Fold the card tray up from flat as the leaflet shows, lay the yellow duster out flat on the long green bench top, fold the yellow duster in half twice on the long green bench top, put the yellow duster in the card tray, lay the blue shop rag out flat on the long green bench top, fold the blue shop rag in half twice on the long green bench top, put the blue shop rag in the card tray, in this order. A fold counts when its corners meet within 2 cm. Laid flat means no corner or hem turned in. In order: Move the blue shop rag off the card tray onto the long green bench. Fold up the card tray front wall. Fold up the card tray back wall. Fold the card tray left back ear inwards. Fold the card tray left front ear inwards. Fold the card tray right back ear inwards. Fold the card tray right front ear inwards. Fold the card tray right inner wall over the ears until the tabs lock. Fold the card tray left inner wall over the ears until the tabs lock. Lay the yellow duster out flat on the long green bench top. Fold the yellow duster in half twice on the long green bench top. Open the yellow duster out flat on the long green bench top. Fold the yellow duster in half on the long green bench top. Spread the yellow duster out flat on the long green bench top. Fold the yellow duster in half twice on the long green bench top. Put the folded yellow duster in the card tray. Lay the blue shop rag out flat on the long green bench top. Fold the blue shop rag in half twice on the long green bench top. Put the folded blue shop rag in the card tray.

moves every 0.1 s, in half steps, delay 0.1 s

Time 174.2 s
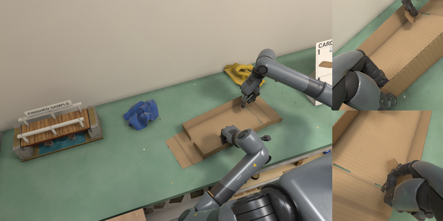C550 R588742464536593509412537471000t535577594i530610620m506541565r487537560e658699411 L554748405498600504533504406000t518461623i524449625m506450623r487453620e507730315

R490504509
hold
hold
L500500500500500500500
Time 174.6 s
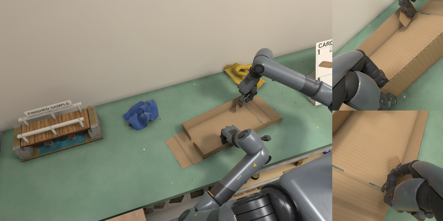C550 R586742466536593509412537471000t535577594i530610620m506541565r487537560e655698412 L554748405498600504533504406000t518461623i524449625m506450623r487453620e507730315

hold
hold
hold
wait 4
R514496493
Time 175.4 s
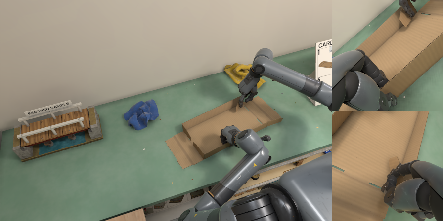C550 R586742466536593509412537471000t535577594i530610620m506541565r487537560e655698412 L554748405499600504533504406000t518461623i524449625m506450623r487453620e507731315

R528494485
R544490482e550498490
R553484481
R558478490
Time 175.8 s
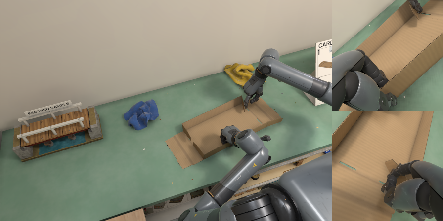C550 R593741463536593510412537471000t535577594i530610620m506541565r487537560e661699411 L554748405499600504533504406000t518461623i524449625m506450623r487453620e507731315

R558474496
R557474493
R557474487
R557474483
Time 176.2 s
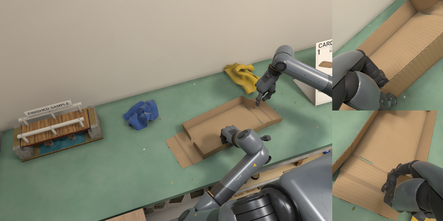C550 R606735461536593510412537471000t535577594i530610620m506541565r487537560e673697408 L554748405499600504533504406000t518461623i524449625m506450623r487453620e507731315

R557476478
R549486466
R539494453
R531498446
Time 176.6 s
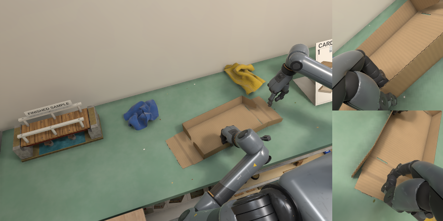C550 R617731455536593510412537471000t535577594i530610620m506541565r487537560e684695403 L554748405499600504533504406000t518461623i524449625m506450623r487453620e507731315

R526500442
R527502440
R527504440
R525504445
